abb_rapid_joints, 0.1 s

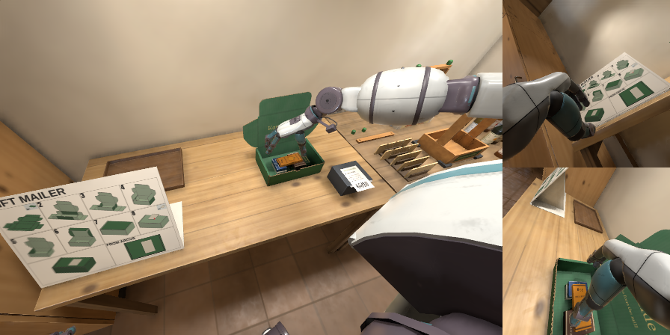R joints 77 92 -76 112 106 -39 -38, 540 -473 915, -1 0 -100, 70 72 -1, 119, tips 22 -14 152, 30 130 154, 5 130 155. L joints -33 31 9 127 27 25 -1, 386 319 848, 85 -18 -50, -49 11 -86, 44, tips 21 -26 153, 30 -90 155, 6 -90 155. Torso joints 488. Base. Head -35 49. Camera 174 -44 1449, 53 -37 -76, -57 -82 0
T_ROB_R: MoveAbsJ [76.9,91.7,-75.7,112.1,105.8,-39.0,-37.6], vmax, fine, tool0;
T_ROB_R: g_MoveTo 119.0;
T_ROB_R: Set_thumb [21.5,-13.9,151.8];
T_ROB_R: Set_index [29.6,129.6,153.6];
T_ROB_R: Set_middle [5.3,129.7,154.7];
T_ROB_L: MoveAbsJ [-32.9,31.2,8.8,126.6,26.9,25.4,-0.7], vmax, fine, tool0;
T_ROB_L: g_MoveTo 43.8;
T_ROB_L: Set_thumb [21.1,-26.2,153.4];
T_ROB_L: Set_index [29.7,-90.3,155.0];
T_ROB_L: Set_middle [5.9,-90.4,154.8];
Set_torso [487.8];
Set_base [0.0,0.0,0.0];
Set_head [-35.0,49.4];

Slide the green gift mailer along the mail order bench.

T_ROB_R: MoveAbsJ [76.1,93.0,-75.0,117.8,91.0,-34.7,-14.5], vmax, fine, tool0;
T_ROB_R: Set_thumb [21.3,-13.6,152.0];
T_ROB_R: Set_index [29.5,130.0,153.5];
T_ROB_R: Set_middle [5.3,129.5,154.7];
T_ROB_L: MoveAbsJ [-32.9,31.2,8.9,126.7,26.9,25.3,-0.7], vmax, fine, tool0;
T_ROB_L: g_MoveTo 43.9;
T_ROB_L: Set_thumb [21.2,-26.0,153.4];
